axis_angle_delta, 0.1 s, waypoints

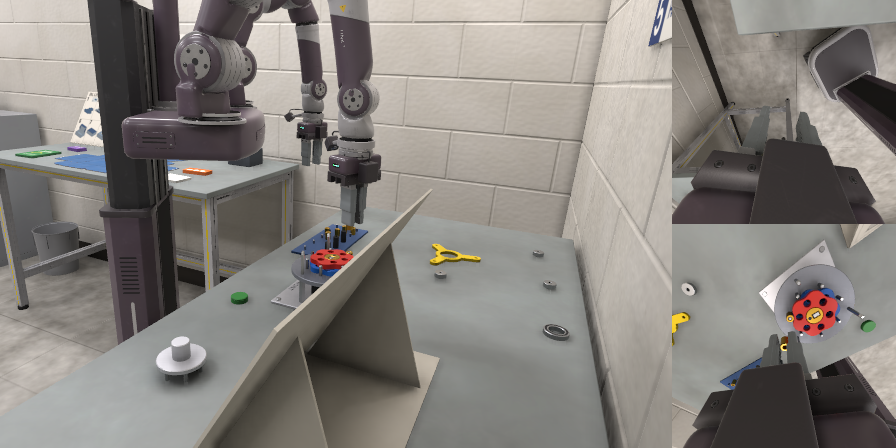R 335 -290 148, 1 1 -100, -81 -58 -1, 13. L 288 325 145, -1 0 -100, -70 -72 1, 40. Base. Camera 202 -1127 409, 11 94 -31, 99 -11 4

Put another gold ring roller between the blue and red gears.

right position: 0.4 -5.3 -2.0; rotation: -0.92 0.39 -0.05 0.6; gripper: 0.0
left position: 0.0 -0.1 0.0
base: -0.1 0.1 0.1
